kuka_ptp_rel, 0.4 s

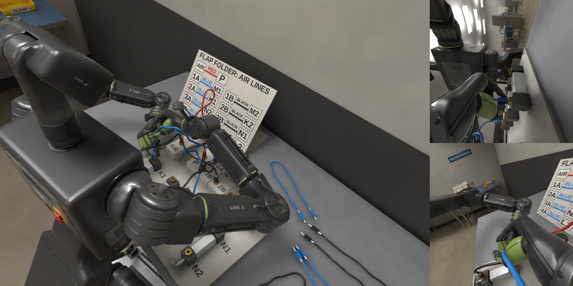R joints 57 32 -64 120 87 -48 48, 304 91 189, -60 56 -57, 69 73 0, 17, tips 15 23 124, 15 68 125, 6 44 74, -10 40 65, -21 39 59. L joints 67 41 -91 89 -34 94 23, 301 95 67, -35 -73 -59, 92 -15 -36, 2, tips 7 -36 123, 18 -60 126, 7 -45 63, -10 -43 56, -22 -42 51. Torso joints 415. Base. Camera -120 -462 826, 58 40 -71, 61 -79 6

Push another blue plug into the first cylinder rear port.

R: GRIP(35.8)
R: SET_thumb({thumb_x -0.1, thumb_y -3.2, thumb_z -0.6})
L: PTP_REL {A1 0.00, A2 -0.02, A3 0.01, A4 -0.05, A5 0.01, A6 0.03, A7 -0.01}
L: GRIP(14.8)
L: SET_thumb({thumb_x 6.0, thumb_y 7.7, thumb_z 1.1})
L: SET_index({index_x -2.7, index_y -7.7, index_z -1.0})
L: SET_middle({middle_x 0.0, middle_y 1.4, middle_z 10.0})
L: SET_ring({ring_x 0.2, ring_y 2.7, ring_z 7.9})
L: SET_little({little_x 0.8, little_y 2.5, little_z 5.5})
